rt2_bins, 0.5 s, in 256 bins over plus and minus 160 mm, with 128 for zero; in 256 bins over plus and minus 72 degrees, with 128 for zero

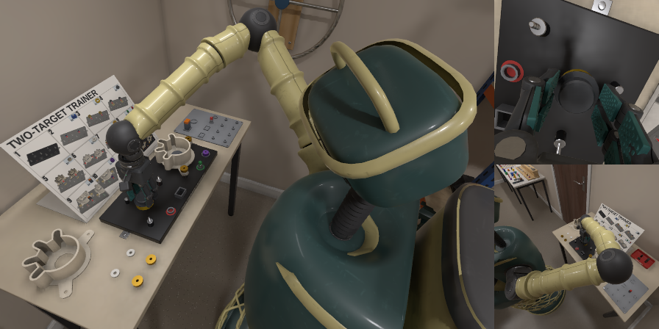R 591 24 64, 0 0 -100, 98 22 0, 53. Base. Camera 101 324 737, 31 -64 -70, -85 -51 9

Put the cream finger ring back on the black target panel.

0 129 141 153 128 128 136 145 128 128 128
